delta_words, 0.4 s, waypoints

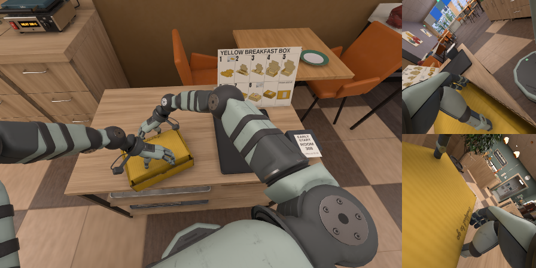R -222 624 414, -10 99 -4, -93 -10 -36, 53, tips 7 8 104, 16 74 105, 3 74 105, -10 75 102. L -155 582 263, 5 100 -7, -98 3 -18, 81, tips 13 11 103, 18 -89 104, 5 -89 105, -11 -90 102. Base. Head -25 55. Camera 1430, 0 82 57, 100 0 0

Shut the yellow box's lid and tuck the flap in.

R right 1 down 2 near 4 tipaway 0 close 27t506513501i501484500m500488500r500488500 L left 3 down 28 tipaway 5 ccw 2 tipleft 3 close 8t500500500i500500500m491510501r500500500
